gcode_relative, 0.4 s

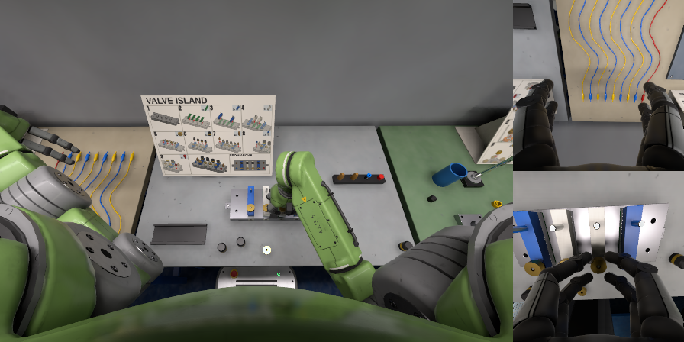R 311 -84 88, 0 0 -100, -1 -100 0, 17, tips 18 -17 147, 18 17 146, -18 16 146, -18 -17 147. L 402 576 252, 0 0 -100, 0 100 0, 126, tips 18 74 147, 18 -74 147, -18 -74 147, -18 74 147. Base. Head 0 62. Camera 96 2 738, 47 0 -88, 0 -100 0

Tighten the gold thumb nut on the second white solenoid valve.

T1 G91 G1 X0.2 Y0.0 Z-3.5 A-0.1 B0.1 C42.1 S17.4
